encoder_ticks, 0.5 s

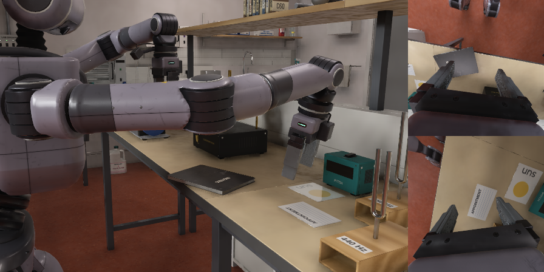R joints 93 39 -83 52 -80 99 -103, 563 -328 114, -6 22 -97, 88 47 5, 89. L joints 115 19 -89 92 115 -98 75, 399 60 225, 0 0 -100, 0 100 0, 94. Torso joints 330. Camera 21 -970 348, 43 88 -20, 90 -44 0
3105,2487,1108,2645,1133,3174,877,89,3361,2266,1040,3100,3351,929,2906,94,330

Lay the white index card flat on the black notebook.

3027,2446,1120,2525,1152,3070,1098,89,3361,2267,1040,3100,3352,929,2906,94,330
